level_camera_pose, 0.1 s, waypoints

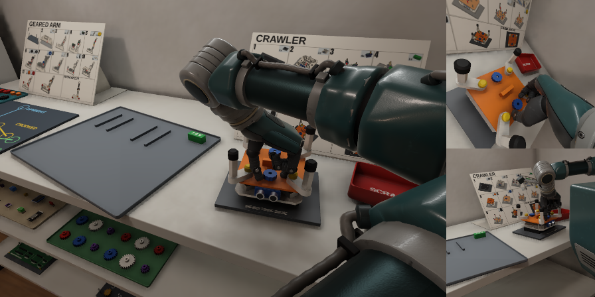R 87 298 393, 0 100 1, 99 0 12, 18, tips 15 23 125, 15 70 126, 6 43 74, -10 40 66, -21 39 60. Camera 377, -1 53 85, 100 1 0
R522574348500600501599500512018t500500500i500500500m500500500r500500500l500500500

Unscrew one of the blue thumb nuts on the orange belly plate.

R521574349500600500599500515000t500507499i501491499m501500499
